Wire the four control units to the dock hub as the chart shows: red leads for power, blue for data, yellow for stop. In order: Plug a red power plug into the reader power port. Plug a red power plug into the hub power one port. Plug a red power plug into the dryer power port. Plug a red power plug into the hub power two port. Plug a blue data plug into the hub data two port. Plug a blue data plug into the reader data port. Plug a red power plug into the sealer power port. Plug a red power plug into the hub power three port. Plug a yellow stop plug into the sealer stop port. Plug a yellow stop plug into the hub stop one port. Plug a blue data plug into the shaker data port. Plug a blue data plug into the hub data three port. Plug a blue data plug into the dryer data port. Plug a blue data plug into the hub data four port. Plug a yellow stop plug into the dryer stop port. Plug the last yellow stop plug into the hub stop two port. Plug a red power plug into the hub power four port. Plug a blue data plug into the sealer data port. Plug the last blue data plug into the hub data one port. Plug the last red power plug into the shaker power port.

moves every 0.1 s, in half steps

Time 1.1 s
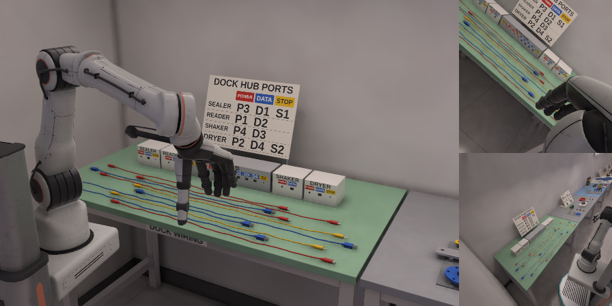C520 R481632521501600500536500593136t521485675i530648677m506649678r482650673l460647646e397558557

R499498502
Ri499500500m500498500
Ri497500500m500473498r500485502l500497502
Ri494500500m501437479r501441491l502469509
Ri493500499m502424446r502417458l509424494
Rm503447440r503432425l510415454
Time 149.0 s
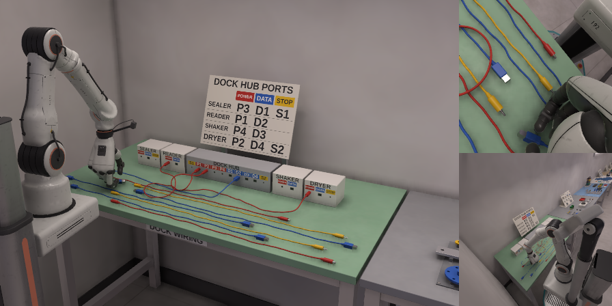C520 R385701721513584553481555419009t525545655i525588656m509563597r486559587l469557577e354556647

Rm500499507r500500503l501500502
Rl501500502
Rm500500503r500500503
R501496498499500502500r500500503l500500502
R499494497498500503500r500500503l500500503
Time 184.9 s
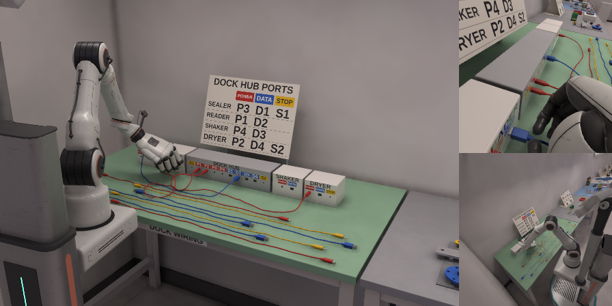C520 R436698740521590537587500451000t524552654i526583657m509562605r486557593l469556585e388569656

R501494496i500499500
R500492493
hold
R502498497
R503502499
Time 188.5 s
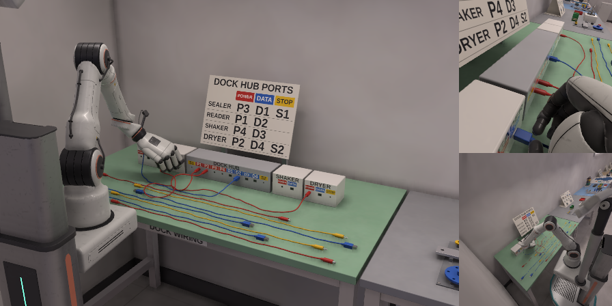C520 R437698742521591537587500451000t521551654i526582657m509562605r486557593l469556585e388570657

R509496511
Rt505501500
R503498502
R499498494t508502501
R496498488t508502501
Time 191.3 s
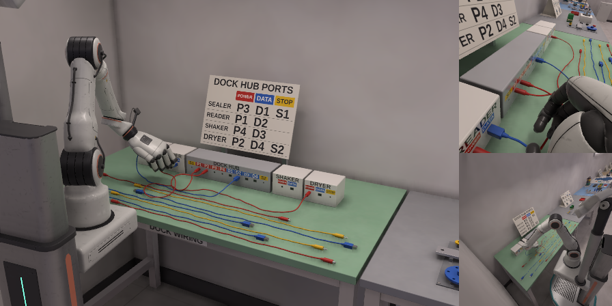C520 R429692730520590538588500453008t524546655i525587657m509562605r486557593l469556585e385563645

R462468477494484501500
R458480491493476503500
R453490502489468505500
R448494509489466505500
R448496513491464503500
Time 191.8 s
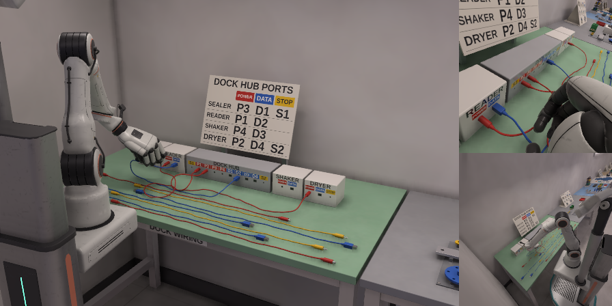C520 R417687728509593534597500475008t524546655i525588657m509562605r486557593l469556585e383559635

R451496513489464502500
R449496511489462502500
R449496511491464503500
R449496511490464501500
R448496513490464501500
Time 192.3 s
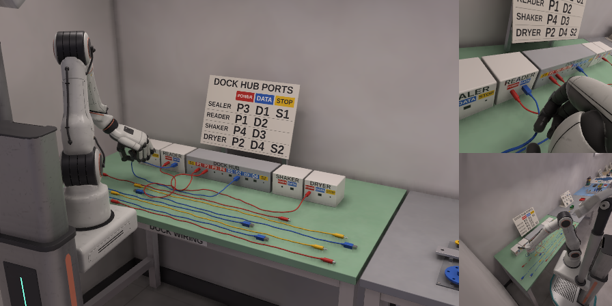C520 R403687731499596527600499505008t524546655i525588657m509562605r486557593l469556585e381558631

R447496515490464501500
R448496513490464501500
R448496513491464499500
R449498511492464497500
R452504511492464497500
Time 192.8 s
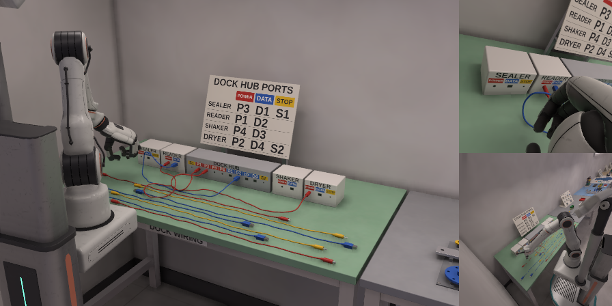C520 R387687735494599515591499541008t524546655i525588657m509562605r486557593l469556585e380557630

R454510510491464496500
R462516510491464496500
R463522509492464497500
R466528508493464496500
R467528507494464494500
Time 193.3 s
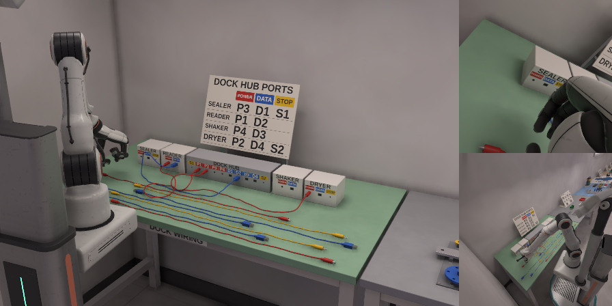C520 R376692737497600504572500570008t524546655i525588657m509562605r486557593l469556585e378559634

R472524505496468495500
R476518503497474498500
R484512502497484498500
R492508502498490499500
R498502499
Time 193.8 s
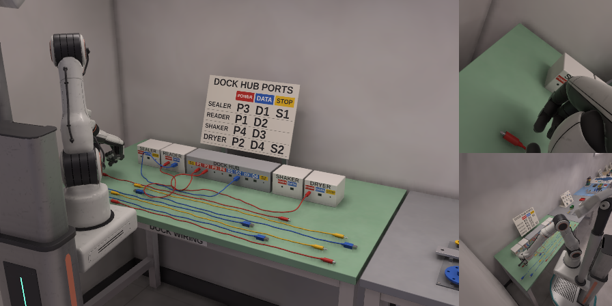C520 R370697739500600500555500583008t524546655i525588657m509562605r486557593l469556585e376560638

hold
hold
hold
R499504502t501502499i500499499
R493510503t501505498i501496498m500500498r500500498l501500498
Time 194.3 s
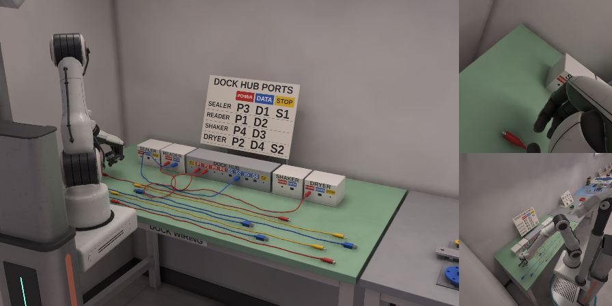C520 R370697739500600500555500583007t524546655i525587657m509562605r486557593l469556585e376560638

R488520507t500502499i500498499m500501500r501500500l501500500
R484526509t500504499i500496499m500500497r500500498l501500498
R484530509t501507497i501493497m500500495r500500496l501500496
R488528507t500498501i500501501m500500502r500500501l500500501
R493524503m500500503r500500503
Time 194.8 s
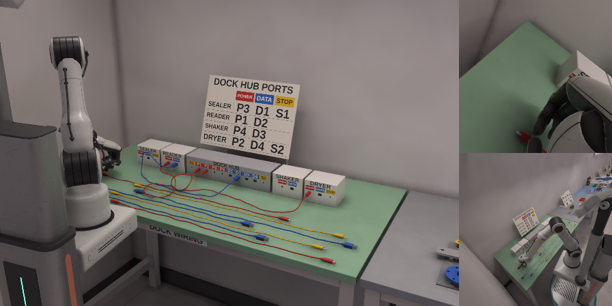C520 R366705741500600500555500583000t525553652i526581654m509561601r486557590l470556582e373564645

R499518502
R501512498m500500501
R501506498
hold
hold
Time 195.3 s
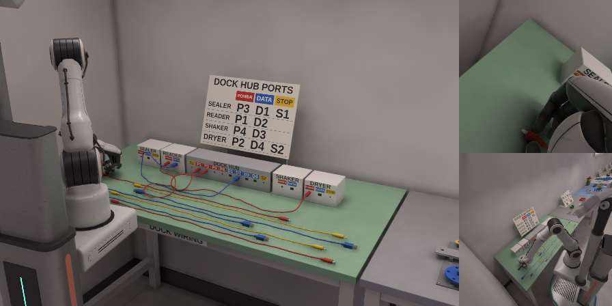C520 R365708742500600500555500583005t524547655i526585656m509561605r486557594l470556585e372565647

Rt500504500i500498501
Rt500506500i500496501
hold
R502502497t500504500i500496501
Rt500502498i500497498
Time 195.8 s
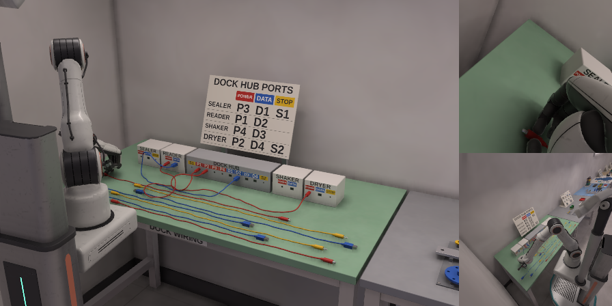C520 R365708742500600500555500583000t524552655i526582657m509561605r486557594l470556585e372565647

Rt502511494i502489494m500500496r500501497l500500497
Rt503520489i504481489m500499495r500500496l501500496
Rt503521488i504480488m500500495r500500496l501501496
Rt503522488i504479488m500500495r500500496l501501496
Rt503521489m500500495r500500496
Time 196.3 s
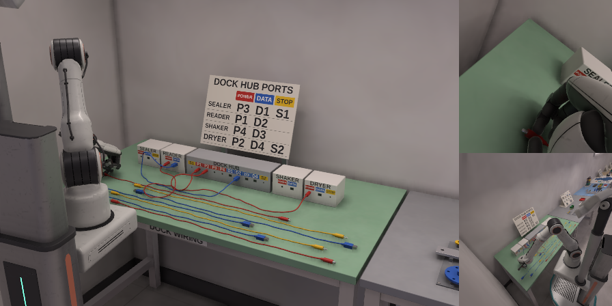C520 R366708742500600500555500583000t525555653i527580655m509561598r486557588l470557579e372565648

Rm500500496r500501496l501501497
Rm500500496r500501496l500501497
Rm500500496r499501496l500501497
hold
R501496498m500501497r499501497l500501497
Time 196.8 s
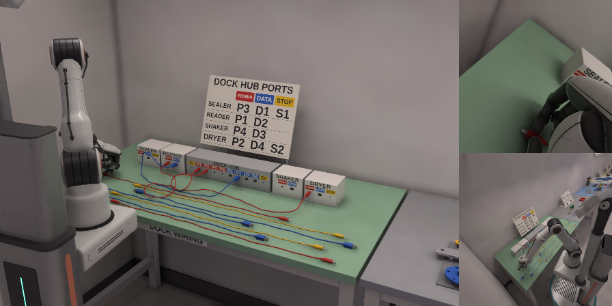C520 R366708742500600500555500583000t525555653i527580655m509561592r486558582l469558575e372565647

R501490498500502500500
R503482499502506501500
R506474499502510501500i503479487m500502499r500502498l500501499
R509470501503520502500
R512468501502528504500
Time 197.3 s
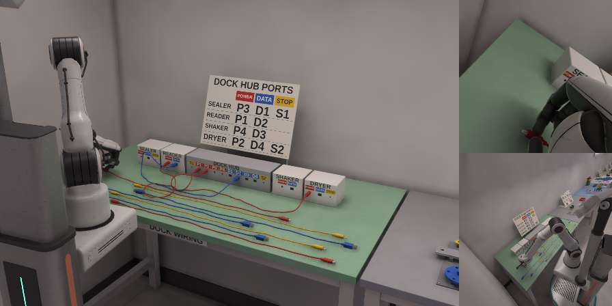C520 R367702742498600502565499576000t524554653i526580656m509564589r486560579l469560572e373564645

R513468502504534505500
R513468502505536503500
R513468502503536502500
R514468500503538502500
R516470501505538503500
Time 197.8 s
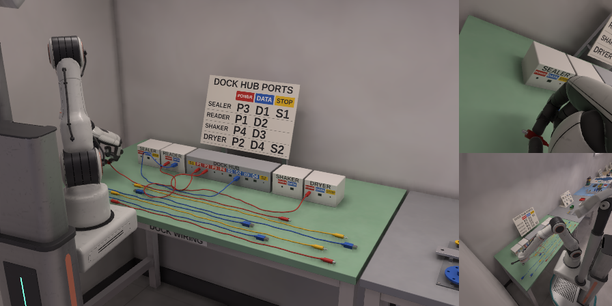C520 R370694743496600508587500550000t524554653i526580656m509564589r486560579l469560572e372563643

R517474504505536503500
R521480505506538502500
R527488506504538501500
R529496507504538501500
R529502507504536501500
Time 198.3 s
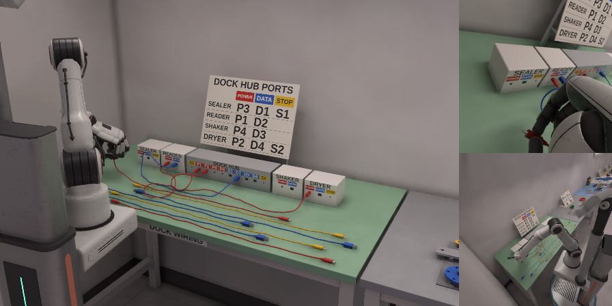C520 R376690745498599514599500516000t524554653i526580656m509564589r486560579l469560572e372565647

R527508506507536500500
R525510505507538500500
R524512504506538499500
R521514505506536499500
R519514503506532499500
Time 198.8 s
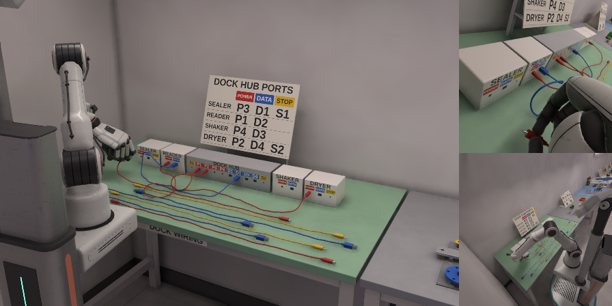C520 R383694748504598520598500481000t524554653i526580656m509564589r486560579l469560572e371570655

R518512502506530499500
R513506502504522498500
R509504501501514498500
hold
hold
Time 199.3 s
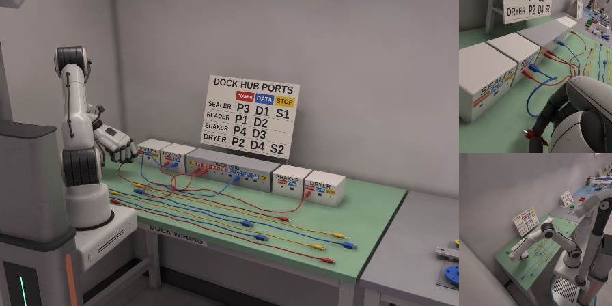C520 R386696748508597521594500467000t524554653i526580656m509564589r486560579l469560572e370574661

hold
R504500505499504502500
R509502516493508503500
R516506530487516505500
R524510540483522508500t505521489r500501500
R528514545482524509500
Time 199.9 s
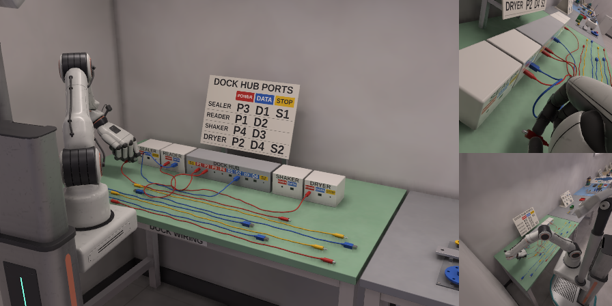C520 R388697754506599512590500456000t524554653i526580656m509564589r486561579l469560572e371581670

R526512544484522509500
R521508536490516508500t503522488i504478487
R519504529497508505500
R516502523499502502500
R512500518
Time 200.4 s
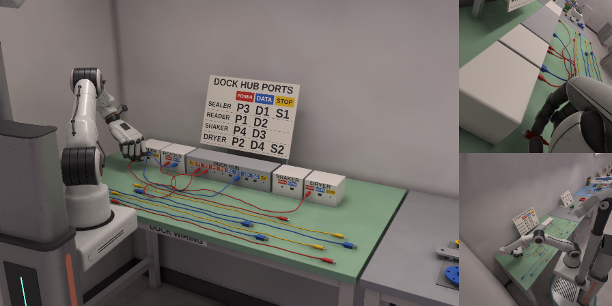C520 R394700763501600501584500445000t524555653i527580656m509564589r486561579l469560572e375595682

R510498514502500501500
R509498511
R509496511
R508498513503502499500
R508498513503504499500
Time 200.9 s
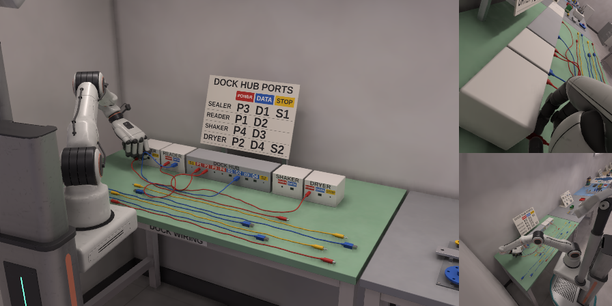C520 R396700767501600502584500445000t524555653i528580656m509564589r486561579l469560572e376599684

R507498512500504500500
R506496516500504500500
R508498517501504498500
R508498517503504499500
R507496514
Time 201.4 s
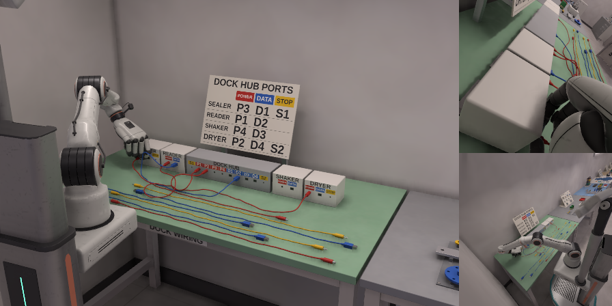C520 R397700769502600503580500440000t522556653i527580656m509564589r486561579l469560572e377603686

hold
hold
R504498505
R502498501
R499498497
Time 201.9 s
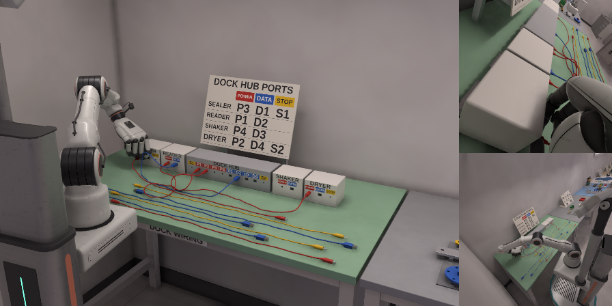C520 R397700769501600503580501440000t522555653i527580656m509564589r486561579l469560572e377602686

R499498494
hold
hold
R499498497497500501500t504517491i502482490
Rt501506497i500494497
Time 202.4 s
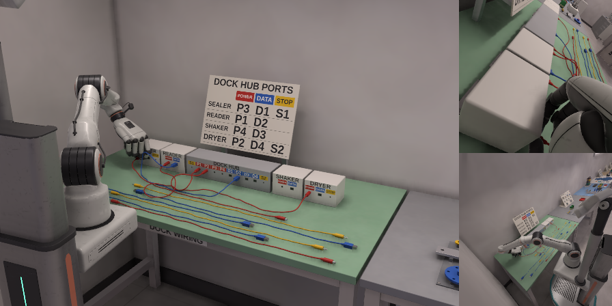C520 R397700769501600502580500440000t523555653i528580656m509564589r486561579l469560572e377602686

R499498497500500500500t500499500i499500500
Rt500499500i500501500
Rt500498500i501501500
Rt500498500i501502500
Rt500496500i500503500
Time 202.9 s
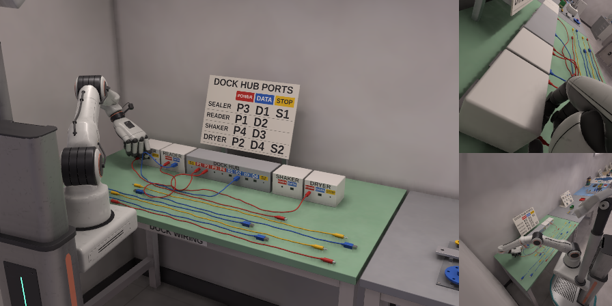C520 R397700769501600502580500440000t523552653i528583657m509564589r486561579l469560572e376602686

Ri500503500
Rt500498500m500500501r500500501l500500501
Ri499501500m500499507r500499502l500499502
Rt501499501i498500500m500497510r500497508l501497507
R499498494m500498511r500498505l502497509
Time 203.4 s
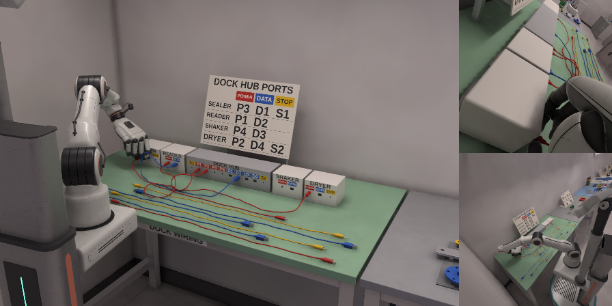C520 R396700769501600502580500440004t523548654i526586657m509562598r486559585l469557577e376602686

R497498491t501499501m499500508r500496506l501499505
R493496486m499500505r500497505l500500503
R487492479m500500503l500500502
R481484471r500500503l500500502
R476474464r500501502l501500502
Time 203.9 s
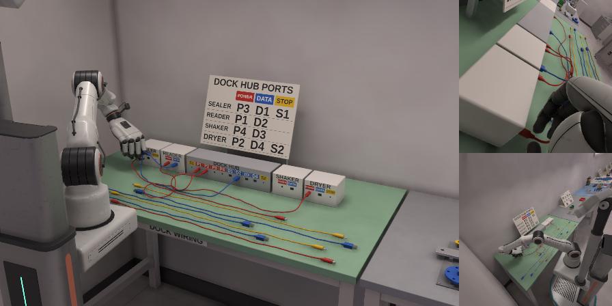C520 R393698764501600502580500440005t524548655i526586657m509561605r486556591l469557583e375597683

R477462458r500501502l501499501
R485454451r500501502l501499501
R505454446499504502500l500499501
R528462444497510501500
R557474440497518501500
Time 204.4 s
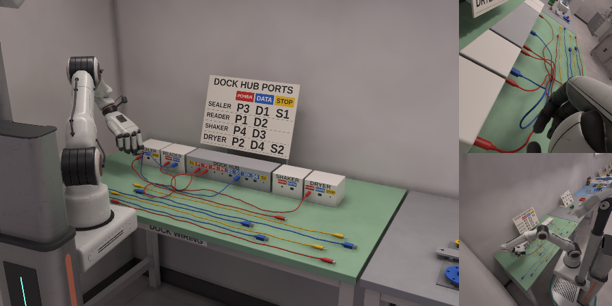C520 R393688752501600503578501438005t524548655i526586657m509561605r486557594l470555584e376583672

R574486437497522501500
R585494432497526501500
R587498431498528499500
R588498429498530499500
R588498429497530501500
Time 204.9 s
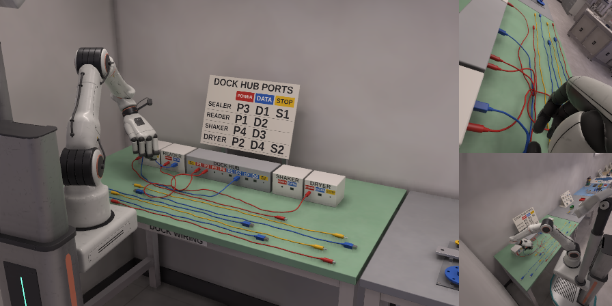C520 R416686733501600503559502420005t524548655i526586657m509561605r486557594l469555585e386575664

R587498431497530501500
R589498432497530498500
R590498430497530498500
R587498431498530499500
R587500431498530499500
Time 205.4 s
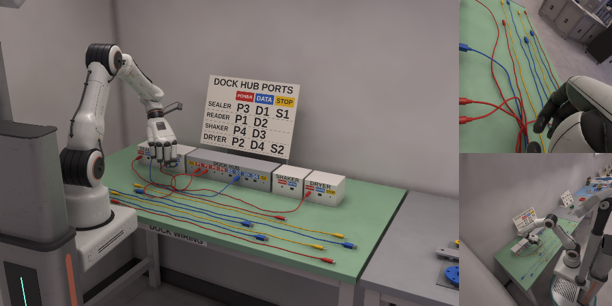C520 R438686717501600502537501407005t524548655i526586657m509561605r486557594l469555585e398571657

R586500433498528499500
R587498431498528499500
R585498432498528499500
R586498430498530499500
R585498432498528499500
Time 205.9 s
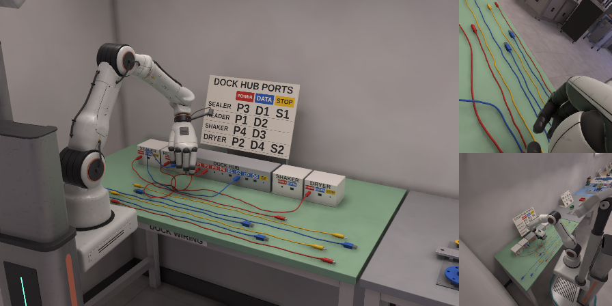C520 R463686697501600501508501400005t524548655i526586657m509561605r486557594l469555585e409570652

R586500433498528499500
R586500433498528499500
R586498433498530499500
R585498432498530499500
R583500433498528499500
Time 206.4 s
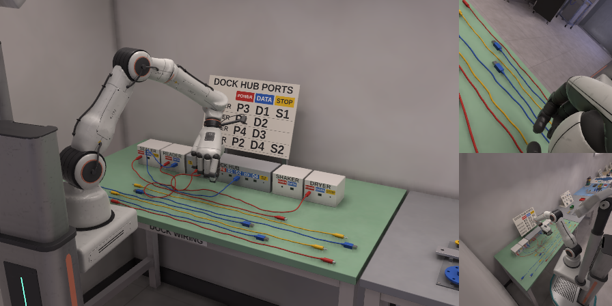C520 R487686678500600500481500402005t524548655i526586657m509561605r486557594l469555585e422573647

R583502433498528499500
R581504437499528497500
R577510439499528497500
R565514447500524500500
R555516455500522500500
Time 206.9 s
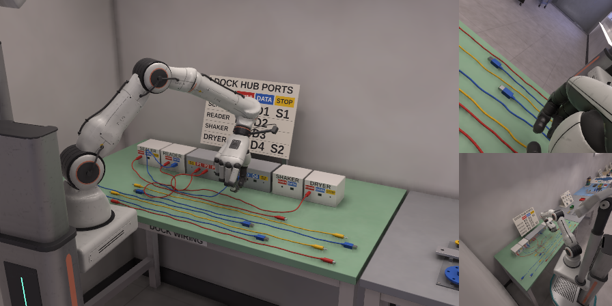C520 R507689663499600500457500410005t524548655i526586657m509561605r486557594l469555585e437581643

R538512468499516497500
R522508481499510497500
R507504493
hold
hold
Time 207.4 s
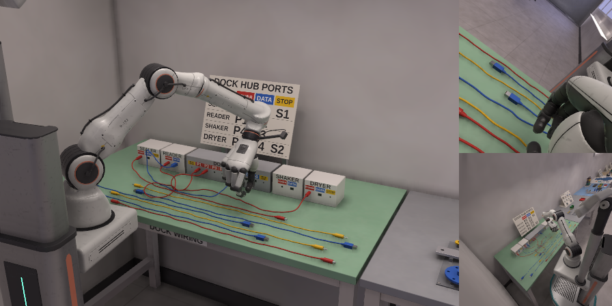C520 R512691659500600500451500413005t524548655i526586657m509561605r486557594l469555585e443585642

R498496499
hold
hold
R496498499
hold
hold
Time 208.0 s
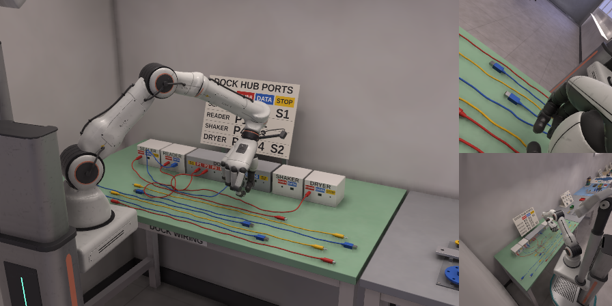C520 R512691659500600500451500413005t524548655i526586657m509561605r486557594l469555585e442585642

hold
B499496500
B498484500
R499498497 B496468500
B494456500
B493449500
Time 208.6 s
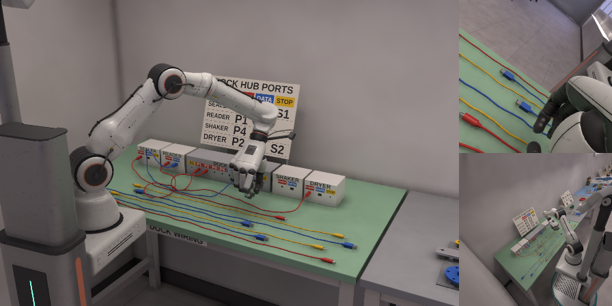C520 R522691653501600500451500413005t524548655i526586657m509561605r486557594l469555585e452584636

B493450500
B494458500
B496472500
hold
hold
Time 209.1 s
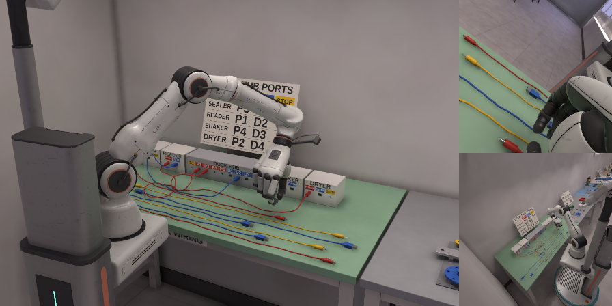C520 R539691644500600500451500413005t524548655i526586657m509561605r486557594l469555585e469584627

hold
hold
hold
hold
hold
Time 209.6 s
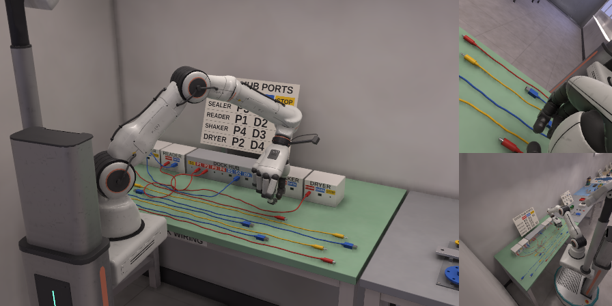C520 R538691644500600500451500413005t524548655i526586657m509561605r486557594l469555585e469585627

R499504497
R502512497497500501500
R505524496495500504500
R508532496492500504500
R509540494492500504500
